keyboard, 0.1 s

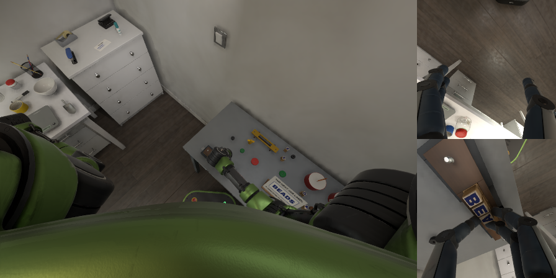R 61 964 279, -19 97 13, -90 -12 -41, 8, tips 0 -15 145, 12 16 147, -12 4 145. L -720 767 216, 0 100 0, -8 0 -100, 126, tips 0 75 145, 12 -74 147, -12 -74 147. Base. Camera 1029, 0 92 39, 100 0 0

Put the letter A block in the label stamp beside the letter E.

R> x8
